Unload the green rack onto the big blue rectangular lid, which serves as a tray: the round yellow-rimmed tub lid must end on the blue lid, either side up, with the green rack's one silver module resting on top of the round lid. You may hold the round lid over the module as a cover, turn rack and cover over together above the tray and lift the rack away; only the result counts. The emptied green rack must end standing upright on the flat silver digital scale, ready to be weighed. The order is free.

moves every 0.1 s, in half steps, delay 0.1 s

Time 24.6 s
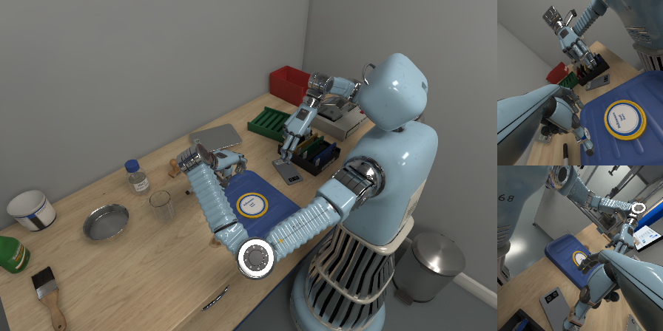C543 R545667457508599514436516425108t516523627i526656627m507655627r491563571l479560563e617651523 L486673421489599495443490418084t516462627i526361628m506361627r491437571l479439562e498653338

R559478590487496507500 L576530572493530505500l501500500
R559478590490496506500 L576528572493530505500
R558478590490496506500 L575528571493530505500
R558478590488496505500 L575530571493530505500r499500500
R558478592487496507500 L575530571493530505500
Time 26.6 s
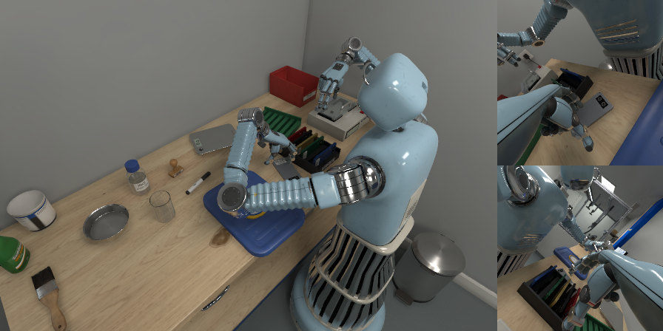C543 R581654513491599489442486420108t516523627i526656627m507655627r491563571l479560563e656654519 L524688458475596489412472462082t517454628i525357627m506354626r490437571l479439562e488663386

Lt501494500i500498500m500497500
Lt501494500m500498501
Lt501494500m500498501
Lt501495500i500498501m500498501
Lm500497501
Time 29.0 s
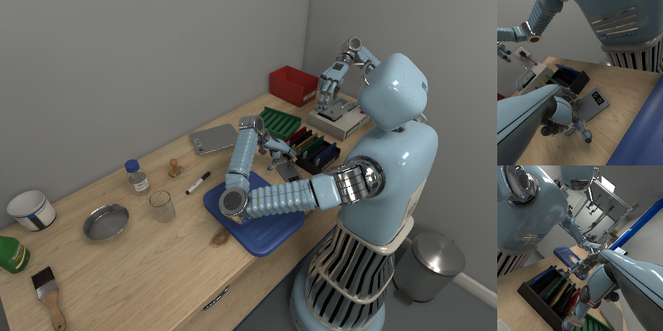C543 R581654513491599489442486420108t516523627i526656627m507655627r491563571l479560563e656654519 L525697457475596489412472462079t519443628i525348628m507348627r490437571l479439562e490667384

L478502490
L475502488
L478502490i500501500m500501501
L488502493
hold
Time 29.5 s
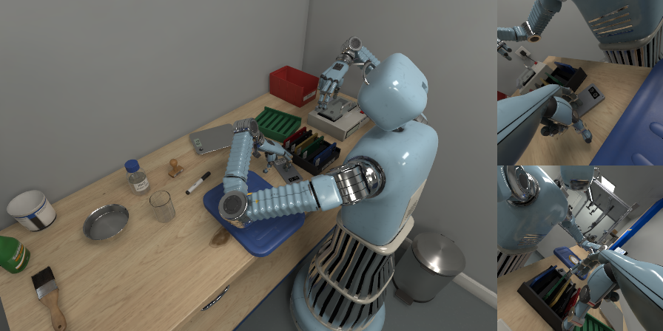C543 R581654513491599489442486420108t516523627i526656627m507655627r491563571l479560563e656654519 L520697455475596489412473462079t519443628i525348627m507347627r490437571l479439562e489667381

Lm500502501
Lm500503501
L499500497
L505494496501500498500i500499500m500503501
L513488493503500495500
L532492488507500488500m500499500
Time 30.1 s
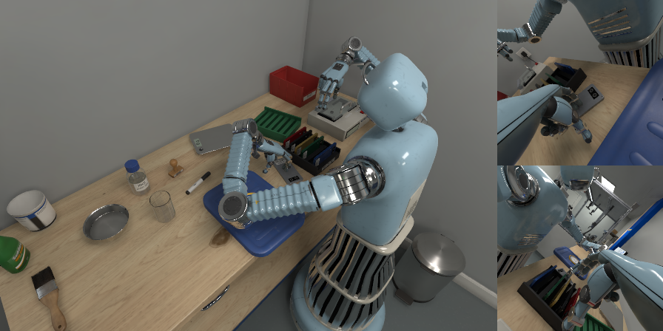C543 R581654513491599489442486420108t516523627i526656627m507655627r491563571l479560563e656654519 L521696455477597490411475461078t519443628i525347627m506350628r490437571l479439562e489667379

L548504483508500482500m500498499
L556510478508500477500
L556512478509500475500
L544518483509500480500
L531522490505500487500
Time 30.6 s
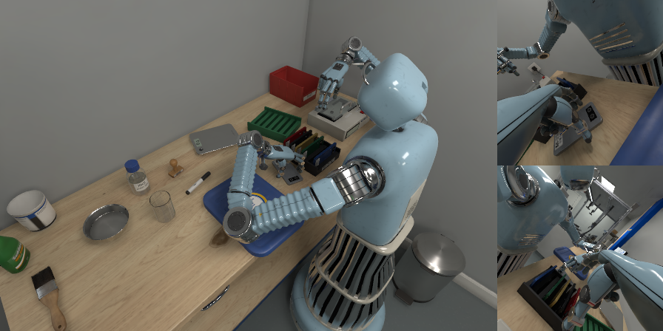C543 R581654513491599489442486420108t516523627i526656627m507655627r491563571l479560563e656654519 L535699450496600499408496460079t519443628i525347627m506348627r490437571l479439562e494676370

L516524495
L505522498501500498500
L503512499
L500504500
L500500500
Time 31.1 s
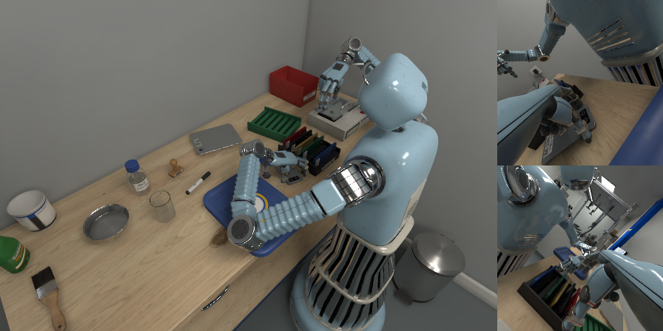C543 R581654513491599489442486420108t516523627i526656627m507655627r491563571l479560563e656654519 L538704449499600500408499460079t519443628i525347627m506348627r490437571l479439562e496679368

hold
Lt500495499i500502500m500506501
Lt501492500i501506502
Lt501490500i503507502m501506501
Lt500501500i503507502m502506501
Lt500501501i502507502m503507501
Lt501490499i502507502m502506501
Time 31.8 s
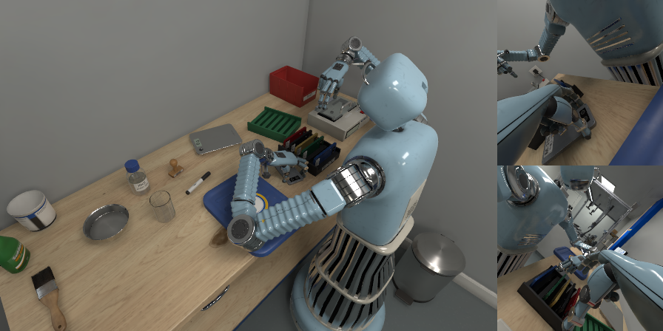C543 R581654513491599489442486420108t516523627i526656627m507655627r491563571l479560563e656654519 L538703450499600500408499460069t519439628i528353629m508354628r490437571l479439562e496679368

Lt501488499i502507501m501503500
Li502507501
hold
Lt501491499i501508502m499505501
Li500506502
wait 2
L501500498500498500500
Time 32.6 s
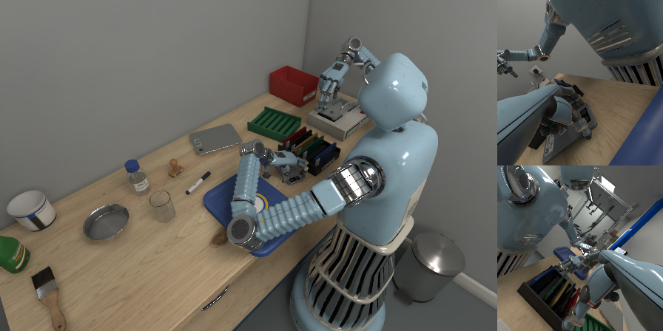C543 R581654513491599489442486420108t516523627i526656627m507655627r491563571l479560563e656654519 L538703449499600500408499460067t520438628i530354629m509354628r490437571l479439562e496679368

L499500497500492500500
L497500496500488500500
L498500495500486500500
L498500495500484500500
L498500495500484500500
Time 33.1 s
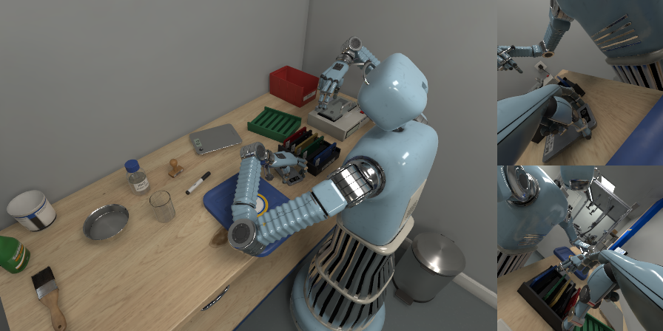C543 R581654513491599489442486420108t516523627i526656627m507655627r491563571l479560563e656654519 L537703449499600500414499450067t520437628i530354629m509354628r490437571l479439562e497678363

L498500495500484500500
L498500495500484500500
L497500496500486500500
L497500496500490500500
hold
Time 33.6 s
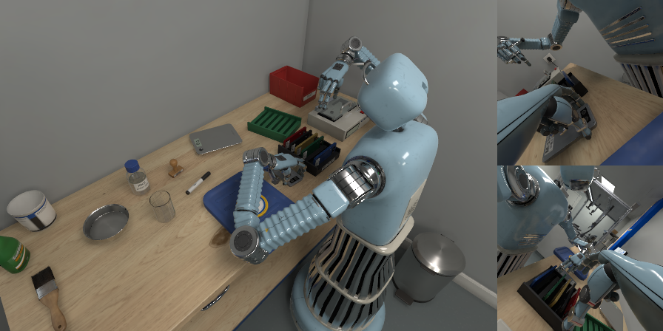C543 R581654513491599489442486420108t516523627i526656627m507655627r491563571l479560563e656654519 L537703447499600499421499438067t520437628i530354629m509354628r490437571l479439562e498678357

hold
hold
Lt499506500i500498500m500494499
hold
Lm500494498
Lt499503501i500498500m500496500
